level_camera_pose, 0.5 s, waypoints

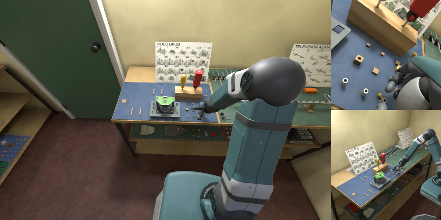R 214 696 483, -11 99 -11, 23 14 96, 13, tips 17 26 106, 17 65 108, 7 43 74. Base. Head 10 53. Camera 729, 0 80 60, 100 0 0
R554674371489599489523514596013t500500500i500500500m500500500 B500500500 E500500

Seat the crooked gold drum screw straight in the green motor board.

R556676373484599502532503595006t500503499i500496499m499500500 E499500
